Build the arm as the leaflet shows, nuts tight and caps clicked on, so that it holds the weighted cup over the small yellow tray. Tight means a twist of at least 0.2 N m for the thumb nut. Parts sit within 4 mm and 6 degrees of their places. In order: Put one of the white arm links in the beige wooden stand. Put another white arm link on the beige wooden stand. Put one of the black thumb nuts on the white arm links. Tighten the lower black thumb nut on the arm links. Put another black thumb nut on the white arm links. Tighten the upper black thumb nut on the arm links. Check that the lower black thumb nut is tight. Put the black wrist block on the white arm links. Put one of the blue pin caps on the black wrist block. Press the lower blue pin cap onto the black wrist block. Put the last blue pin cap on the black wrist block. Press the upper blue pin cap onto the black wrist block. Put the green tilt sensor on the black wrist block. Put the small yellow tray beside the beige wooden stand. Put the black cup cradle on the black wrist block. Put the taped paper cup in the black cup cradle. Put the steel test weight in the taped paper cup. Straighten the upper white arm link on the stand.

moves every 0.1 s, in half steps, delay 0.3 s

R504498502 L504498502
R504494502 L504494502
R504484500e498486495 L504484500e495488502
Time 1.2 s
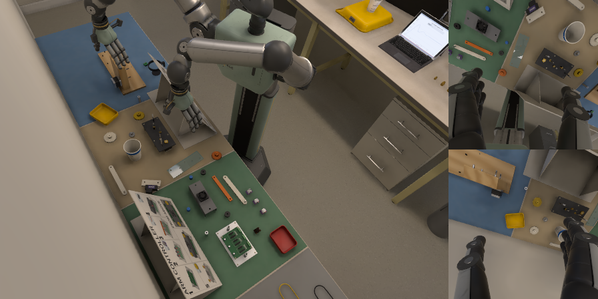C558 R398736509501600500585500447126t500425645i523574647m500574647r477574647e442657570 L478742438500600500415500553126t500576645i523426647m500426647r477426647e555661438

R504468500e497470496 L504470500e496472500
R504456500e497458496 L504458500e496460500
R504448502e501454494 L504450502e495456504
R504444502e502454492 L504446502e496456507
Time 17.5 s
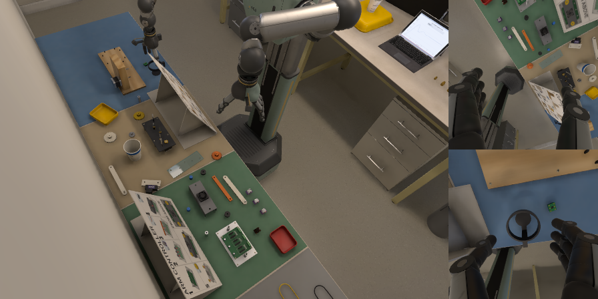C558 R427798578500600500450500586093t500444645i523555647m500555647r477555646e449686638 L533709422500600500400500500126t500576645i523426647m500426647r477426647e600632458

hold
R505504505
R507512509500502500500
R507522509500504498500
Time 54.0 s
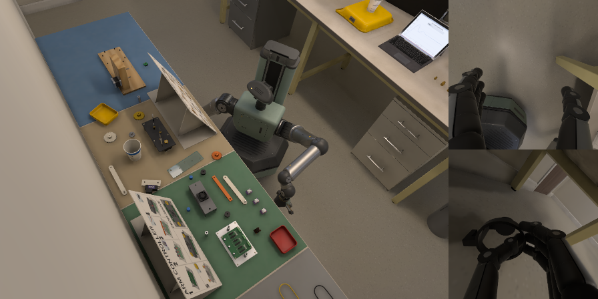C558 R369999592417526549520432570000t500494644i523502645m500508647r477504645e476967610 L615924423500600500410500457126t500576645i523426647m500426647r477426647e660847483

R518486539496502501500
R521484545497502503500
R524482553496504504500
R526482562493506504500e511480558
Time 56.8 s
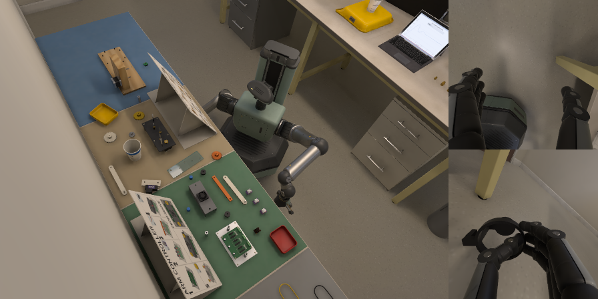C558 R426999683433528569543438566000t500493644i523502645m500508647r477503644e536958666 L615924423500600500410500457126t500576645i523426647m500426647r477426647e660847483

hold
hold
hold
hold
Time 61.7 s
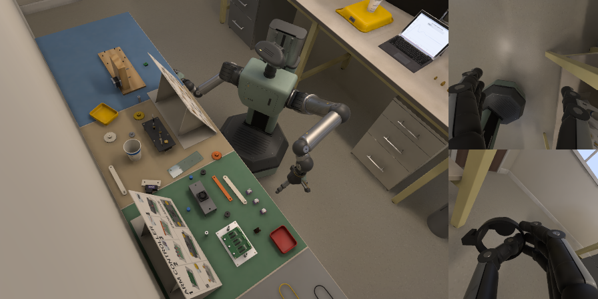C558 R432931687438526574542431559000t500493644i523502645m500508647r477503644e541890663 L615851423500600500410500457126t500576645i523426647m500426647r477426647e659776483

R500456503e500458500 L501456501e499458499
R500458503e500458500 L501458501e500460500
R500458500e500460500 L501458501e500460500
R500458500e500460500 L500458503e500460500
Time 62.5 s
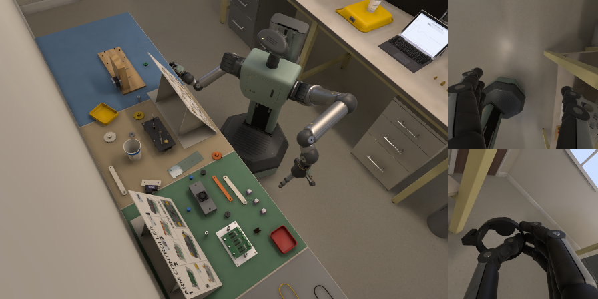C558 R432913687438526574542431559000t500493644i523502645m500508647r477503644e541873663 L615833423500600500410500457126t500576645i523426647m500426647r477426647e659758484

R500478500e499472496 L501476501e503472497
R500484500e499482499 L500482500e501482499
R500490500e500490500 L501488501e500492500
hold
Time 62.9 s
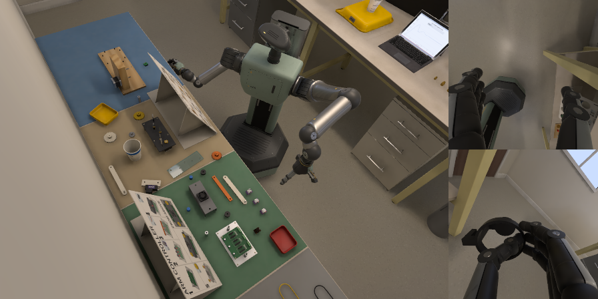C558 R432906687438526574542431559000t500493644i523502646m500508647r477503644e541864663 L615826423500600500410500457126t500576645i523426647m500426647r477426647e659750483

R501496501 L501496501
hold
hold
hold
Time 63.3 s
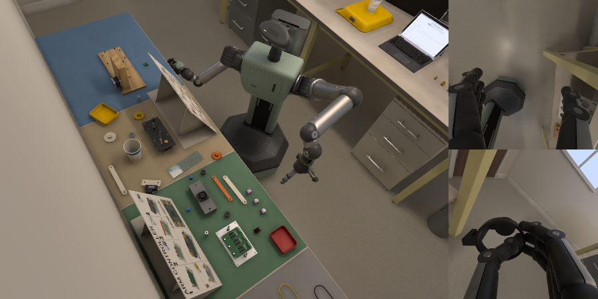C558 R432904687438526574542431559000t500493644i523502646m500508647r477503644e541862662 L615824423500600500410500457126t500576645i523426647m500426647r477426647e660747483

R501496501 L501496501
R501492501e500492500 L501490501e497492500
R501484501e500486500 L501484501e497484500
R500478500e499478499 L501478501e500478500
R500474500e499472499 L501472501e500474500
R500466500e500466500 L501464501e499466499
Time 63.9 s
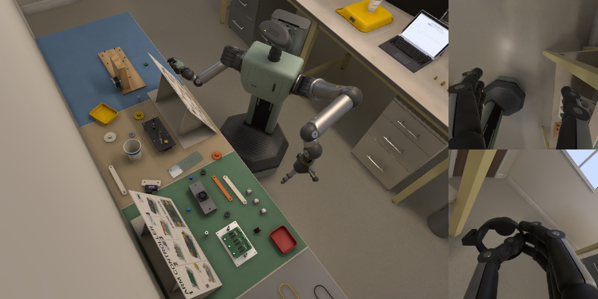C558 R432904687438526574542431559000t500493644i523502646m500508647r477503644e541861663 L615824423500600500410500457126t500576645i523426647m500426647r477426647e660747483

R501460501e500462500 L501460501e499462499
R501454501e501458501 L501454501e497458500
R501450501e501456501 L501450501e496456501
R501450501e501456501 L500448503e496456501
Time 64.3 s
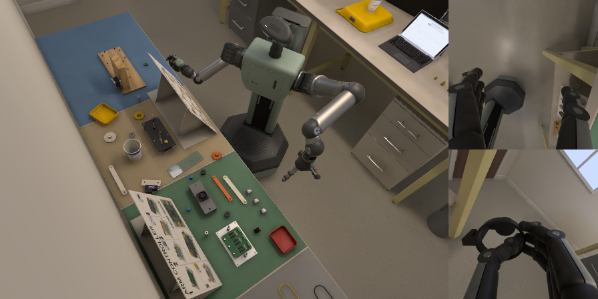C558 R432897687438526574542431559000t500493644i523502646m500508647r477503644e541855663 L615816423500600500410500457126t500576645i523426647m500426647r477426647e660741483

R501454501e500458500 L500452503e497458500
R500456500e500460500 L501458501e497458500
R500458500e499460499 L501460501e499460499
R500458500e499458499 L501458501e499458499
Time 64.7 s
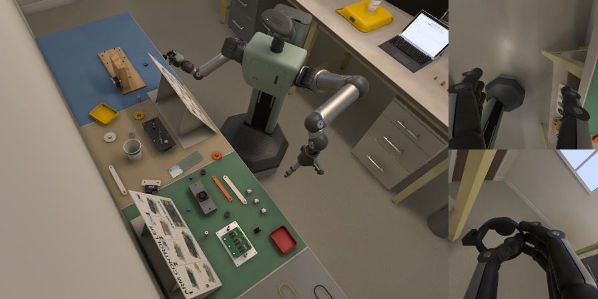C558 R432886687438526574542431559000t500493644i523502646m500508647r477503644e541846663 L615806423500600500410499457126t500576645i523426647m500426647r477426647e659731483

R500458503e499458499 L501456501e500458500
R500456503e500458500 L501456501e500458500
R501456501e500458500 L501456501e497458500
R500458500e500458500 L501458501e499458499
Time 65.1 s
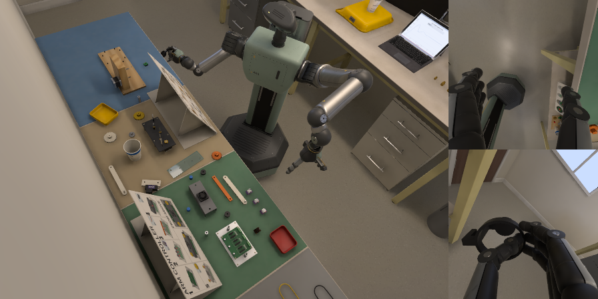C558 R432877687438526574542431559000t500493644i523502646m500508647r477503644e541837663 L615797423500600500410500457126t500576645i523426647m500426647r477426647e659722483

R500458500t500518490m500481490e500458500 L501456501e500458500
R501458501e500458500 L501458501e500460500
R501458501e500458500 L501458501e500460500
R501460501e499460499 L501460501e499460499
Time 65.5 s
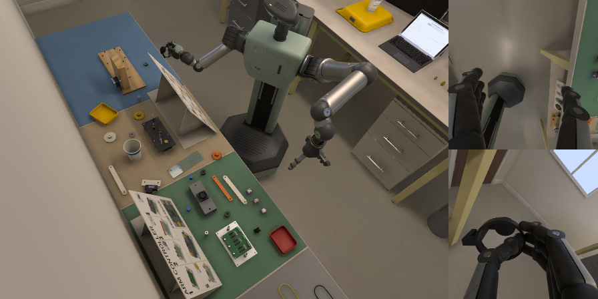C558 R432869687438526574542431559000t500493644i523502646m500508647r477503644e541828663 L615789423500600500410500457126t500576645i523426647m500426647r477426647e659713484

R500456500e500460500 L501456501e497458500
R500456500e500460500 L501456501e497460500
R501458501e500460500 L501456501e500460500
R501460501e500460500 L501460501e500460500
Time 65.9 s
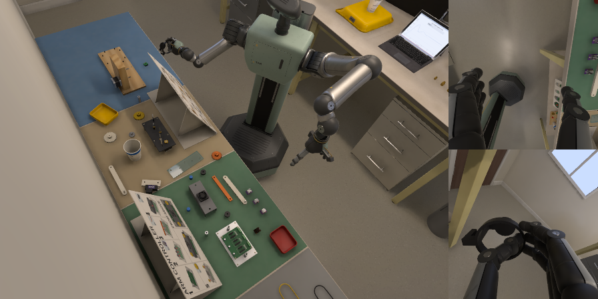C558 R432859687438526574542431559000t500493644i523502646m500508646r477503644e541819663 L615779423500600500410500457126t500576645i523426647m500426647r477426647e659704483

R501460501e500458500 L501460501e500460500
R501460501e500460500 L500460503e500460500
R501460501e500460500 L500458503e500460500
R501460501e500460500 L501458501e500460500
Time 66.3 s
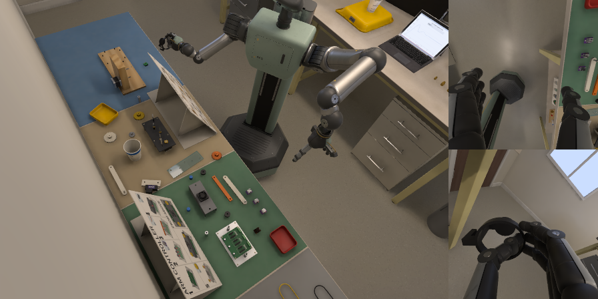C558 R432850687438526574542431559000t500493644i523502646m500508646r477503644e541810663 L615770422500600500410500457126t500576645i523426647m500426647r477426647e659695484

R501458501e500460500 L501458501e500460500
R501456501e500460500 L501458501e500460500
R501460501e499460499 L503460503e500460500
R501460501e499460499 L503458503e500460500
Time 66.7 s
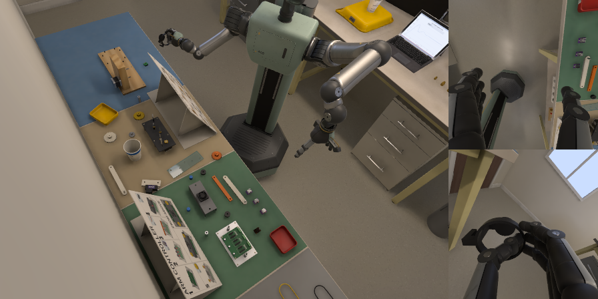C558 R432842687438526574542431559000t500493644i523502646m500508646r477503644e541801663 L615761422500600500410500457126t500576645i523426647m500426647r477426647e659686484

R500456500e500460500 L501456501e499458499
R501456501e500460500 L501456501e499458499
R501460501e500460500 L501458501e499460499
R500460503e499460499 L501460501e500460500
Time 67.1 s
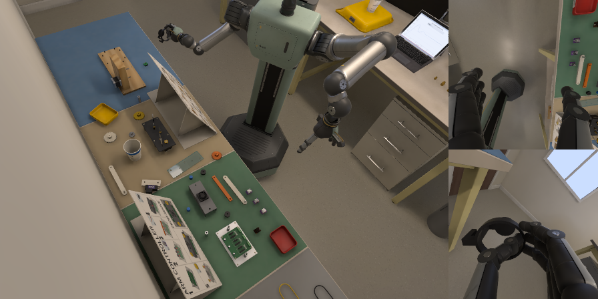C558 R432833687438526574542431559000t500493644i523502646m500508646r477503644e541792663 L615752423500600500410500457126t500576645i523426647m500426647r477426647e659678484

R500458503e499460499 L501458501e500458500
R501458501e500458500 L503456503e500458500
R501456501e500458500 L501456501e500458500
R501456501e500458500 L501456501e499458499
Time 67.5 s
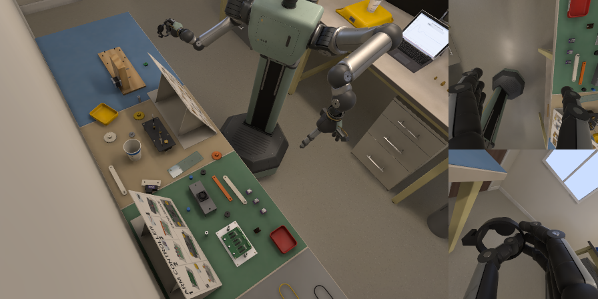C558 R432825687438526574542431559000t500493644i523502646m500508646r477503644e541783663 L615745422500600500410500457126t500576645i523426647m500426647r477426647e659669483

R501458501e500458500 L501458501e499460499
R501458501e500458500 L500458503e500458500
R500462500e499460499 L503460503e501460499
R501466501e497460497 L503464503e503460497
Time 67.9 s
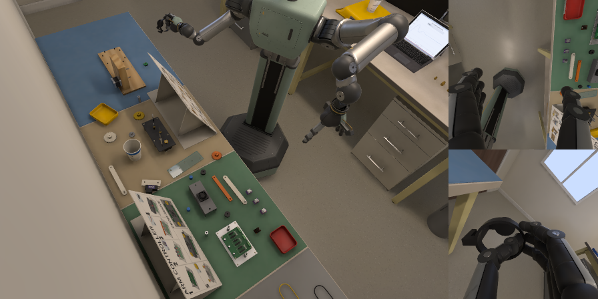C558 R432814687438526574542431559000t500493644i523502646m500508646r477503644e541774663 L615734422500600500410500457126t500576645i523426647m500426647r477426647e659659483

R501474501e497466497 L501472501e503468497
R501480501e499476499 L501480501e501478499
R501486501e500486500 L501486501e500486500
R501492501
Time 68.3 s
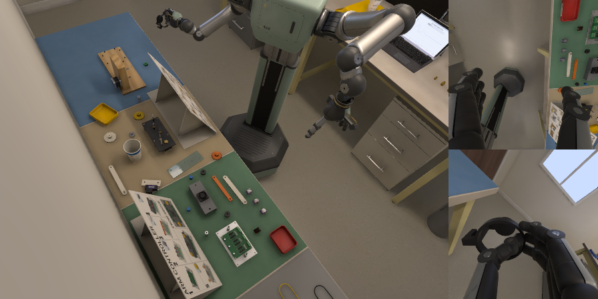C558 R432807687438526574542431559000t500493644i523502646m500508646r477503644e541765663 L615726423500600500410500457126t500576645i523426647m500426647r477426647e659651483

hold
hold
hold
L503496503
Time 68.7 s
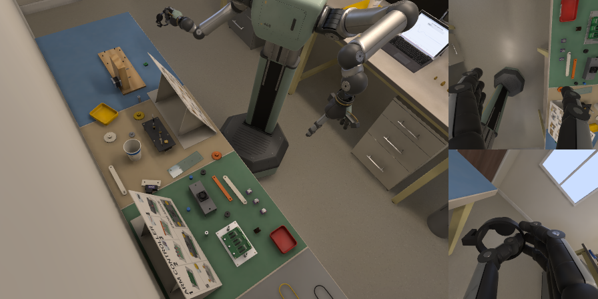C558 R432805687438526574542431559000t500493644i523502646m500508646r477503644e541762662 L615725422500600500409500457126t500576645i523426647m500426647r477426647e660647483

hold
R501492501e500494500 L500490503e499494499
R501476501e500480500 L500476503e499480499
R501460501e500464500 L501462501e497464500
R501452501e500456500 L501450501e496454501
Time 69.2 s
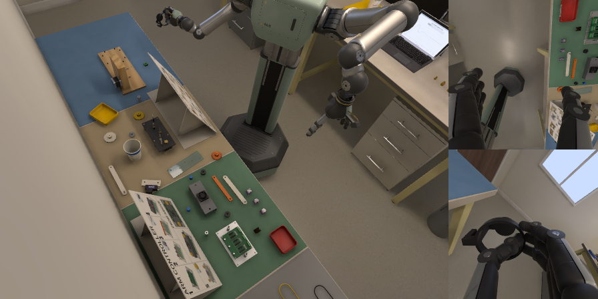C558 R432804687438526574542431559000t500493644i523502646m500508646r477503644e541762663 L615724423500600500410500457126t500576645i523426647m500426647r477426647e660647483

R501450501e501454501 L503448503e496454501
R500452503e500456500 L503450503e497456500
R500462503e499460499 L501462501e500460497
R501480501e497474497 L501482501e501474496
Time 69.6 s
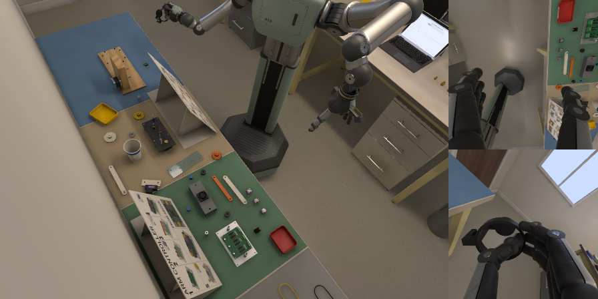C558 R432796687438526574542431559000t500493644i523502646m500508646r477503644e541755663 L615715422500600500410499457126t500576645i523426647m500426647r477426647e659640483

hold
hold
hold
hold
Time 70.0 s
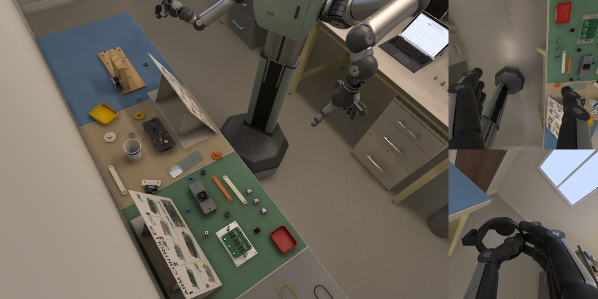C558 R432789687438526574542431559000t500493644i523502646m500508646r477503644e541747663 L615709422500600500409500457126t500576645i523426647m500426647r477426647e659632483

hold
E491511
E475534
L501498501 E459555
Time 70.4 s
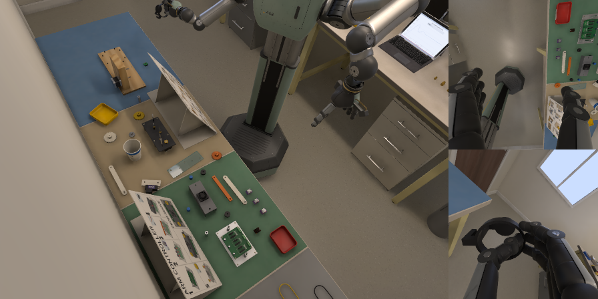C558 R432789687438526574542431559000t500493644i523502646m500508646r477503644e541747663 L615709422500600500410500457126t500576645i523426647m500426647r477426647e660632483

E456560
E468543
hold
hold
